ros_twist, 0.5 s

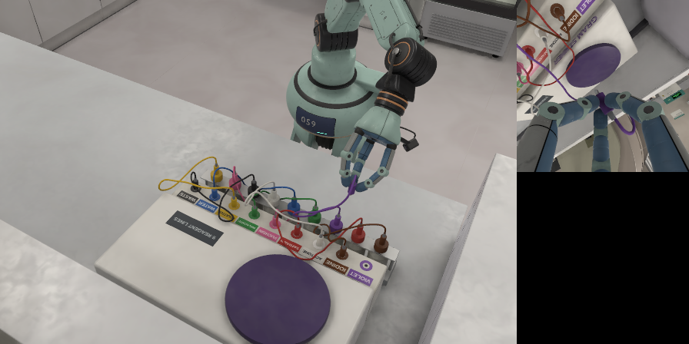R 663 319 337, 72 -6 -69, 67 29 68, 10, tips 0 -14 147, 13 4 147, -12 3 149. Base. Camera 1347 487 1027, -62 -35 -70, -49 87 1

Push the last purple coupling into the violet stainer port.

twist: {linear: {x: 0.002, y: 0.105, z: -0.152}, angular: {x: 0.10, y: 0.06, z: 0.04}}
gripper: {position: 0.000}
thumb: {thumb_x: 0.000, thumb_y: 0.000, thumb_z: 0.000}
index: {index_x: 0.000, index_y: 0.000, index_z: 0.000}
middle: {middle_x: 0.000, middle_y: 0.000, middle_z: 0.000}
cmd_vel: {linear: {x: 0.000, y: 0.000}, angular: {z: 0.000}}
